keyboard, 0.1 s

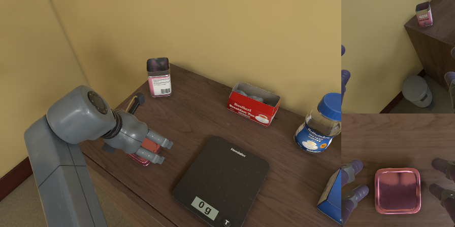R -101 513 340, 27 89 37, 80 0 -60, 100, tips 22 -61 176, 22 59 176, -22 59 176, -22 -59 176. L -536 262 518, 79 44 43, 23 43 -87, 151, tips 22 88 176, 22 -88 176, -22 -88 176, -22 88 176. Camera 548, -5 76 65, 100 7 0

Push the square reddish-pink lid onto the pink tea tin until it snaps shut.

R> f2 x3 thumb 0 -2 -1 index 0 7 0 middle 0 7 0 ring 0 -6 0
